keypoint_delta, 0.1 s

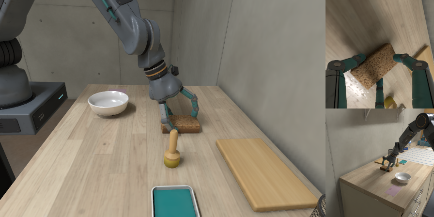R 63 283 488, 45 89 4, 52 -23 -82, 72, tips 0 -46 147, 38 22 147, -38 22 147. Camera 1226, 2 46 89, 100 -5 0

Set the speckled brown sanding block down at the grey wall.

R500500500510496485491504515t500505500i492496500m505497500
